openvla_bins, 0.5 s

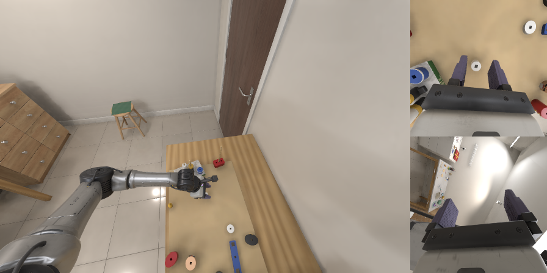R 83 264 -414, -81 56 -19, 15 -13 -98, 94. L 8 284 703, 53 56 64, -6 78 -63, 44. Base. Head 25 51. Camera 833, 0 -63 -78

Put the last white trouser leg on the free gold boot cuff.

128 128 128 128 128 128 255 128 134 135 128 127 127 119 128 128 128 128 128
